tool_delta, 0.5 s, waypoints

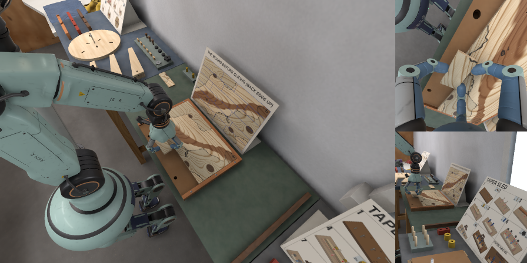R -128 644 353, -4 100 -2, 79 4 61, 44, tips 0 -33 134, 24 15 132, -24 15 132. Base. Camera 693, 0 84 54, 100 0 0

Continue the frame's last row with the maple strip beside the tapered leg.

R455493521501499508485t500507497i499496498m500496499 B500500500
